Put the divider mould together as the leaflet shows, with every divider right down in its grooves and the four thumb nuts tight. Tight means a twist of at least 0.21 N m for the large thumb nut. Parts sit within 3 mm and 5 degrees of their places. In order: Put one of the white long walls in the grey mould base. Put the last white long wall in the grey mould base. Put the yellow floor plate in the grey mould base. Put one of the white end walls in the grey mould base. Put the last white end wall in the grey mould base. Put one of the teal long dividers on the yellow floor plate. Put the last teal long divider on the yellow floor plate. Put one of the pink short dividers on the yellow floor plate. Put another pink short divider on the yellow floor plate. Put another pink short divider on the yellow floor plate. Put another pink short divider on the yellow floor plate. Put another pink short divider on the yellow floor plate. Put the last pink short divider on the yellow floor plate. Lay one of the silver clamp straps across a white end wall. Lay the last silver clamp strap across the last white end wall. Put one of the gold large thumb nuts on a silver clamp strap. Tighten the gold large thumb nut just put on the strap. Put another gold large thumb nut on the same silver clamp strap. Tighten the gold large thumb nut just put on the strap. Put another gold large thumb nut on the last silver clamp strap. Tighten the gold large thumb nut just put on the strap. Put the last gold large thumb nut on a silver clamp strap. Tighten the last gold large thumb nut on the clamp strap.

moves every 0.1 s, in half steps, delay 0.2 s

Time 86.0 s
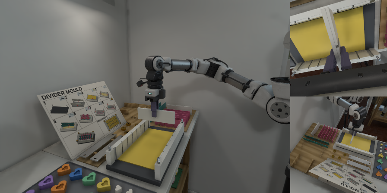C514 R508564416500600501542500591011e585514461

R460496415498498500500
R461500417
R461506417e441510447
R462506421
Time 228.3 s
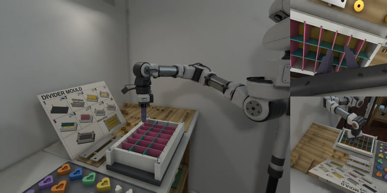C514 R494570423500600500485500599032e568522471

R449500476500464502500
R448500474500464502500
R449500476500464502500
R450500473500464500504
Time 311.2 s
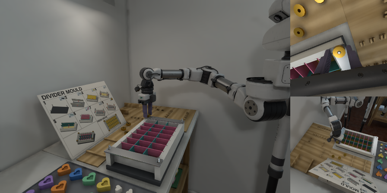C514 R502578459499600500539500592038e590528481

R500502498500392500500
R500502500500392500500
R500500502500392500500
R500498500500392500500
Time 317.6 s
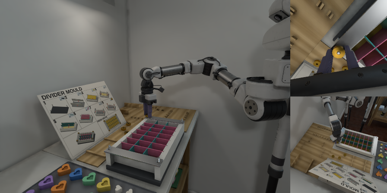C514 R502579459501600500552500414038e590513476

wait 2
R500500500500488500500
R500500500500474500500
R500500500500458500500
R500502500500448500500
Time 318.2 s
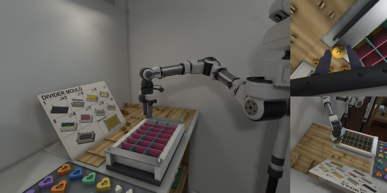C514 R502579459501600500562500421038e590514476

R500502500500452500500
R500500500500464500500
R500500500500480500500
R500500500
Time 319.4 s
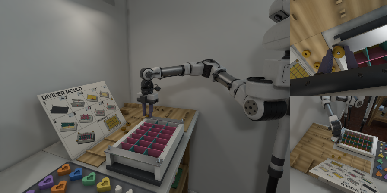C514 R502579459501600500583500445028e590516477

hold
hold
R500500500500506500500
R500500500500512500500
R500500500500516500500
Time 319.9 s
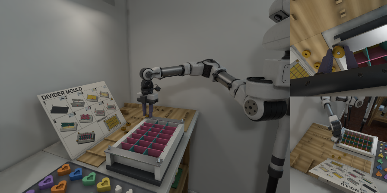C514 R502579459501600500583500444028e590516477

R500500500500516500500e502502501
R500500500500516500500
R500500500500516500500
R500500500500516500500
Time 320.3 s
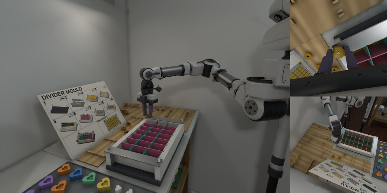C514 R502579459501600500576500435029e590516477

R500500500500512500500
R500500500500508500500
hold
hold
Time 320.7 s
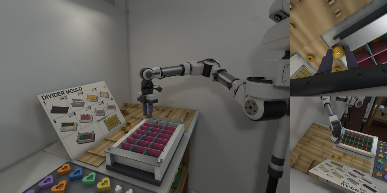C514 R502579459501600500572500430029e590516477

R500500500500502500514
R500500500500502500509
hold
hold
hold
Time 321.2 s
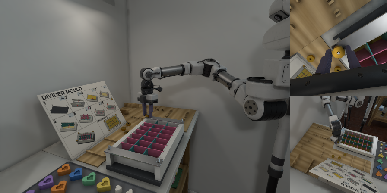C514 R502579459501600500571500429043e590515477

hold
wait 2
R500496500
R500494502500498500500
R500492502500496500500
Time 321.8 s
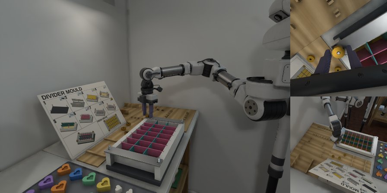C514 R502578459501600500571500429038e590515477

R500492502500494500500
R500492500500492500500
R500492500500490500500
R500492500500490500500
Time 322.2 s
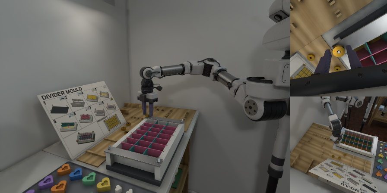C514 R502577460500600500574500432038e590515477

R500492500500488500500
R500492500500484500500
R500492500500482500504
R500494500500482500500
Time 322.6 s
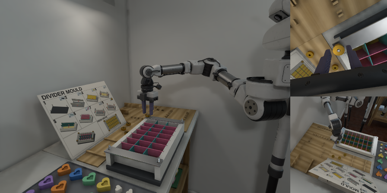C514 R502575459500600500579500439038e591515477

R500494500500480500500
R500494500500476500500
R500494502500474500497
R500494502500474500500
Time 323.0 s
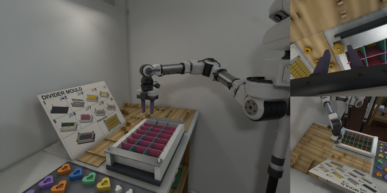C514 R502574459500600500588500452042e591515477

R500494500500472500500
R498496499500470500500
R496496499500468500500
R496496501500466500500
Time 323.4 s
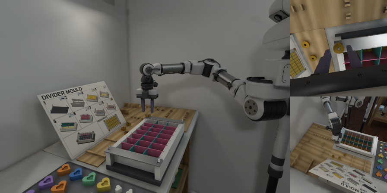C514 R502573460500600500595500470039e590516477

R496494501500464500500
R496494501500462500504
R492494502500460500500
R491496504500460500500
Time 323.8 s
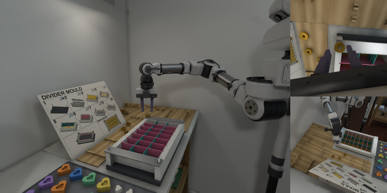C514 R501572460500600500600500495039e589518478

R489496505500460500497
R489498505500460502500
R487498505500462502500
R487500505500462500507
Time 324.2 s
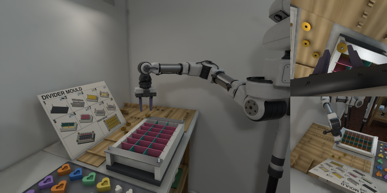C514 R499571461500600500597500524043e587519478

R487502505500460500500
R487502507500460500500
R487502507500462500500
R487500507500462500500
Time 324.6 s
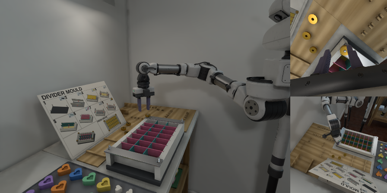C514 R496571462500600500586500550040e585521478

R487500505500460500500
R487500505502460500500
R485502508502460500500
R487502507500460500500e487516499
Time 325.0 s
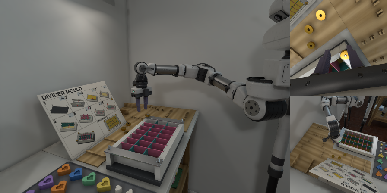C514 R493571463500600500569500573040e582523477

R487500505500460500500
R487500505500462502500
R485500506500462502504
R485500506500462500500
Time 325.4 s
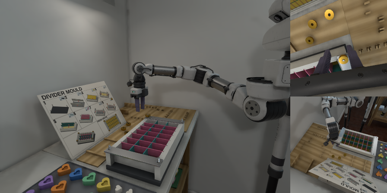C514 R490571465500600501545500589040e579525477

R487500505500460500500
R487500505500460500500
R487500507500460500504
R487500505500460500497
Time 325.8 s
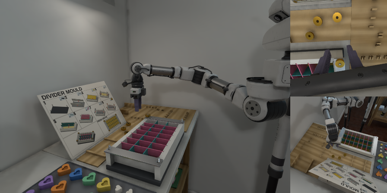C514 R488571466499600500519500598044e577527476

R487500505500462500500
R487500505500462500500
R485502508500462500507
R485502506500460500500
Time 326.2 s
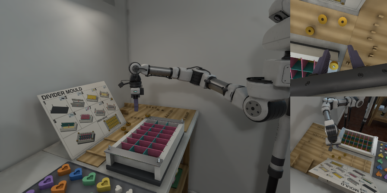C514 R485571467500600500491500600044e574528475

R487500505500460502500
R487498505500460502500
R487498507500462500500
R487500505500460500500
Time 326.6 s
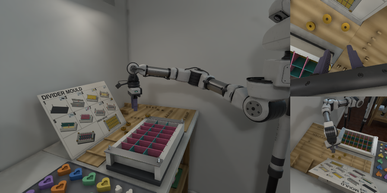C514 R482571468499600500459500591041e571529474

R484502504500460500500
R485502506500460500500
R485502506502462500500
R487500505502462500500
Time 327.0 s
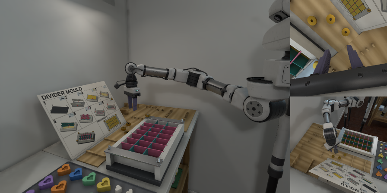C514 R479571469499600499438500578041e568529472

R487500505500460500500
R485500506500460500500
R485500506500460502500
R489502505500462502500
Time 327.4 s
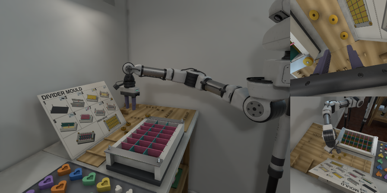C514 R476571470500600500418500558041e565530470

R491502506500462500500
R491504506500460500500
R491504504500460500504
R493506504500460500500
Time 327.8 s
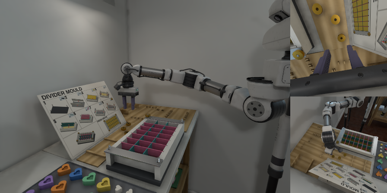C514 R474572471499600500405500533041e563530469

R495506503500462500500
R497506503500462500500
R496506501500460500497
R496506499500460500500
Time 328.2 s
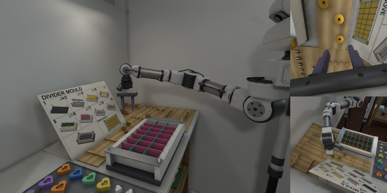C514 R473573472500600499400500505045e562531469

R496508501500460500500
R498508500500460500500
R500508500500462500500
R500508498500462500500
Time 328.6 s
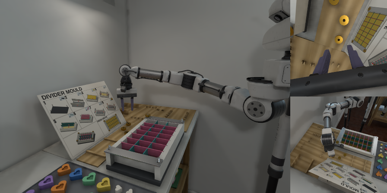C514 R472575472500600499403500476042e561532468

R500510500500460500500
R500512500500460500500
R500510502500464502500
R500510500500466502500
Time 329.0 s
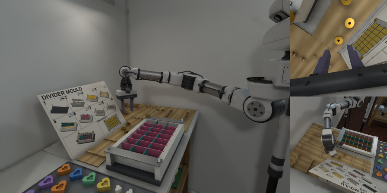C514 R472577472500600499413500450042e561533469

R500508500500466500500
R500510500500468500500
R500508500500470500500
R502508500502474500500
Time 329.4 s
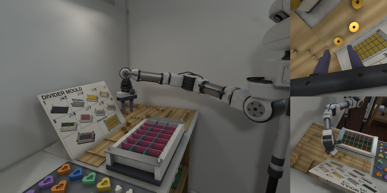C514 R472578472500600499428499431042e562534469

R502508500502476500500
R500508500500484500500
R500504500
hold
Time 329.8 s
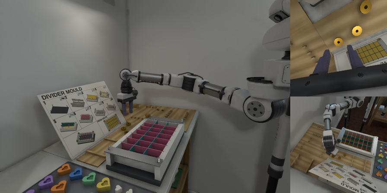C514 R473580472500600500441500420042e562535470

hold
R500504500500492500500
R500508500500484500500
R500510500500480500500
R500510500500482500500
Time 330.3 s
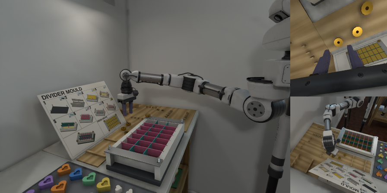C514 R473581472500600499444499417042e562536470

R500510500500484500500
R500510500500486500500
R498508500500488500500
R499508502500490500500
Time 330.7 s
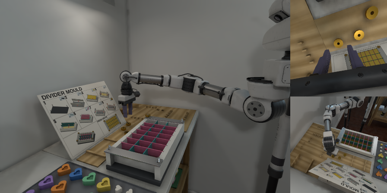C514 R473583472500600499455499411042e562537470

R498508500500492500500
R498508500500494500500
R500508500500496500500
R500510500500498500500
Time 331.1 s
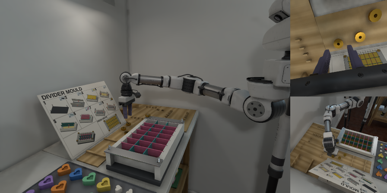C514 R472585472500600499461499408042e562538470

R502510500
R500510500
R500508500
R500510500
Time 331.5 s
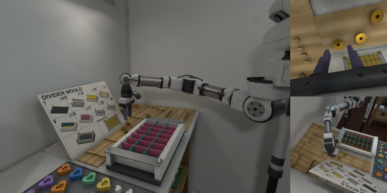C514 R472586472500600499462499407042e562539470

R500510500
R500510500
R500510500
R500510500
